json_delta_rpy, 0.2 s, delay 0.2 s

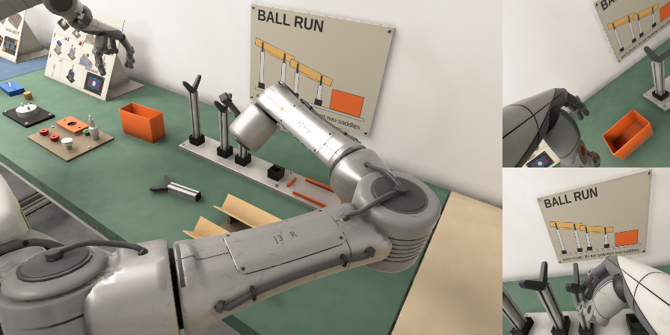R 687 4 918, 20 69 -69, 98 -20 9, 12, tips 16 36 133, 28 65 135, 7 64 134, -11 47 60. L 610 427 1014, 0 0 -100, -100 -2 0, 69, tips 12 -8 134, 25 -94 135, 7 -94 135, -11 -44 71. Base. Camera 41 -498 1387, 65 49 -58, 61 -79 1

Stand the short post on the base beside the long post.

{"right": {"position": {"x": 0.5, "y": 0.6, "z": -4.2}, "rotation": {"roll": -0.7, "pitch": 0.1, "yaw": -1.5}, "grip": 0.00, "index": {"index_x": 0.0, "index_y": -0.9, "index_z": -0.8}}, "left": {"grip": 0.66}}
